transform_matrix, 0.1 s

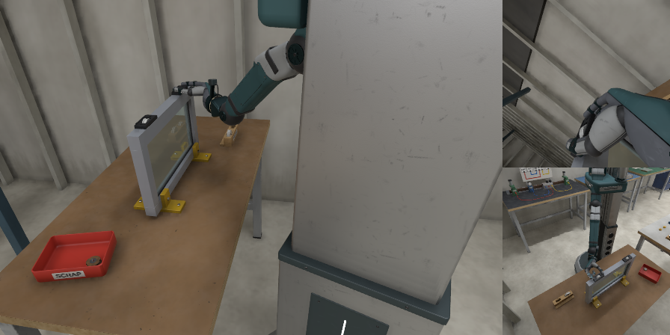R 280 694 1003, -29 95 7, 96 29 -1, 32, tips 20 14 125, 17 80 126, 7 43 71. Base. Camera -528 -25 1343, 74 42 -53, 48 -88 -2
matrix: 0.026 0.957 -0.290 0.280 -0.070 0.291 0.954 0.694 0.997 -0.005 0.074 1.003; gripper: 0.032; thumb: 0.020 0.014 0.125; index: 0.017 0.080 0.126; middle: 0.007 0.043 0.071
base: 0.000 0.000 0.000

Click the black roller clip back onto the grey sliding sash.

matrix: 0.028 0.957 -0.289 0.280 -0.063 0.290 0.955 0.693 0.998 -0.008 0.068 0.997; gripper: 0.011; thumb: 0.015 0.025 0.124; index: 0.015 0.069 0.125
